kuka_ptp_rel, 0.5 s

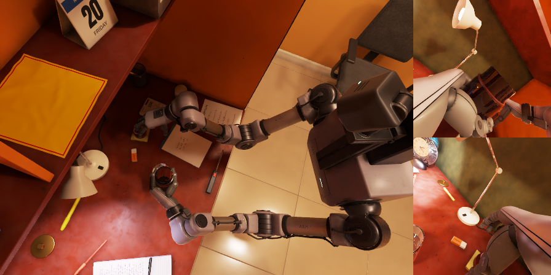R joints 40 -6 92 0 -86 0, 670 -212 173, 15 8 -98, 99 5 16, 89, tips 15 -5 124, 25 98 126, 5 99 125, -15 98 122, -38 93 108. L joints 33 -10 89 66 -69 31, 622 -38 243, -21 -98 -4, -98 21 -5, 23, tips 15 -22 122, 22 -64 124, 5 -55 122, -12 -62 120, -34 -75 109. Torso joints 339. Base. Camera 617 216 1125, -16 -39 -91, -99 8 14

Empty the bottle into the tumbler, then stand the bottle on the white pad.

R: PTP_REL {A1 0.07, A2 -0.20, A3 -0.17, A4 -0.15, A5 0.13, A6 0.04}
R: GRIP(88.8)
L: PTP_REL {A1 0.12, A2 0.23, A3 -0.07, A4 0.17, A5 -0.03, A6 0.01}
L: GRIP(8.2)
SET_base({forward -56.5, left -1.1, turn_left -9.63})
